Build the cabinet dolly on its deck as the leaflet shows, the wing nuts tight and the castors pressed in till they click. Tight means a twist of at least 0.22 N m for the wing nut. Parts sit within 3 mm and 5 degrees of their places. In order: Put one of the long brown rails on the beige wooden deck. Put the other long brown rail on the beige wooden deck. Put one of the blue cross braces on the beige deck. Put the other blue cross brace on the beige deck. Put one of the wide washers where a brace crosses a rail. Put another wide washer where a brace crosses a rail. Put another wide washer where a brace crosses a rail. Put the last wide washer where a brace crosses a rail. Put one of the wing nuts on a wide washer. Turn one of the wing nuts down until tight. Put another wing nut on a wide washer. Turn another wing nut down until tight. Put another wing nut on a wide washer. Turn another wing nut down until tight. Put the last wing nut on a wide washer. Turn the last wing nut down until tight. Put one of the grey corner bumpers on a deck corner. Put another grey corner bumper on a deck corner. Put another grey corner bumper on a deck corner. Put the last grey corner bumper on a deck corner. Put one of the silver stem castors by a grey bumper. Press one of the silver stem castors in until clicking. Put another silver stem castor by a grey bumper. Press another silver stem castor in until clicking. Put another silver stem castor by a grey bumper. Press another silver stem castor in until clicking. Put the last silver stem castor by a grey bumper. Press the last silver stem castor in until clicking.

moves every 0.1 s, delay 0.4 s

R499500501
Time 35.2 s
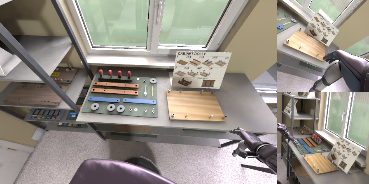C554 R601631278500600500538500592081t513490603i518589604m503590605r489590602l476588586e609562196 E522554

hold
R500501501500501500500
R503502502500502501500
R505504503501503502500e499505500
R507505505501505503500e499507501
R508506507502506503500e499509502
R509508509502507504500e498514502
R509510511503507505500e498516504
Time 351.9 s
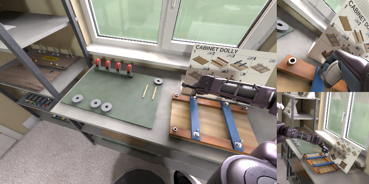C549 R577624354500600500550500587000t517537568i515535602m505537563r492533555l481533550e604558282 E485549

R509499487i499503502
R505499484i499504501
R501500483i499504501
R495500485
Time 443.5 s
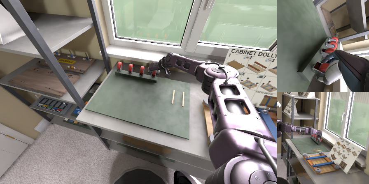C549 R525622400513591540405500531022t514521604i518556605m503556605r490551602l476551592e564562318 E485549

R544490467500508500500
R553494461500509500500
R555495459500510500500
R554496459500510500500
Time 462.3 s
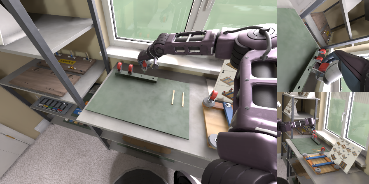C549 R508594382520591537410502543022t514522604i518557606m504557605r490553602l477553591e569534314 E485549

B498485478
B497476466
B496468454
B495462444
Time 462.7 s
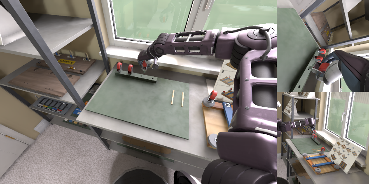C549 R509594382520591537410502543022t514522604i518557606m504557605r490553602l477553591e570534314 E485549

B493457435
B492452428
B491448423
B491446420
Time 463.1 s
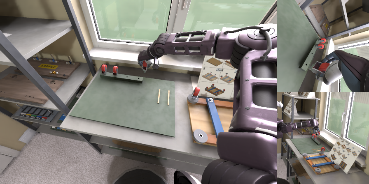C549 R509594382520591537410502543022t514522604i518557606m504557605r490553602l477553591e569534314 E485549

B491445419
B491445419
Rt500524491i499482494r500497499 B491447422
B492451427
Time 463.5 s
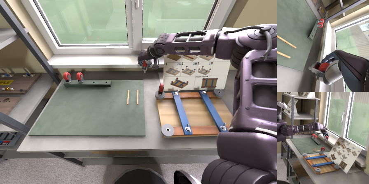C549 R509594382520591537410502543022t514522604i518557606m504557605r490553602l477553591e569534314 E485549

B493455432
B494460441
R498499499500501500500 B495467451
B497474461
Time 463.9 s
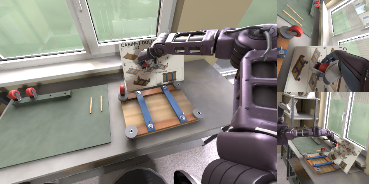C549 R508594382519591537410502543022t513522604i518557606m504557605r490553602l477553591e568534314 E485549

B498482473
B499490485
hold
hold
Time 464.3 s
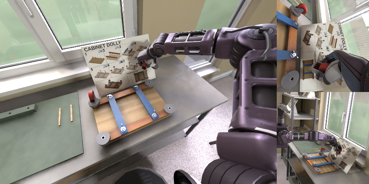C549 R508594382519591537410501544023t513522604i518557606m504557605r490553602l477553592e567534314 E485549

hold
hold
hold
R497509501500502500500
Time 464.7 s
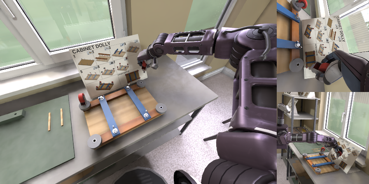C549 R508594382520591537410502544023t513522604i518557606m504557605r490553602l477553592e568534314 E485549

R493521505501503500500
R490531508501505501500e489525509
R490532508501505501500e489528509
R493527506501505501500
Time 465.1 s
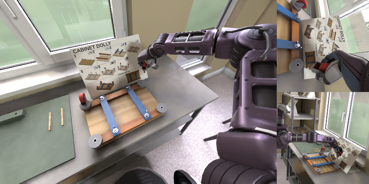C549 R508595382520591536411502545023t513522604i518557606m504557605r490553602l477553592e568535315 E485549

R494517504
R496509501501502500500
hold
hold
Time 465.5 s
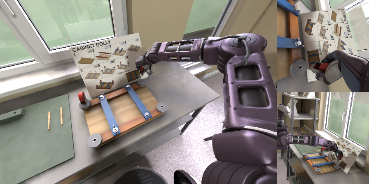C549 R505606386521591536414500551023t513522604i518557606m504557605r490553602l477553592e563542318 E485549

hold
R500499499
hold
hold
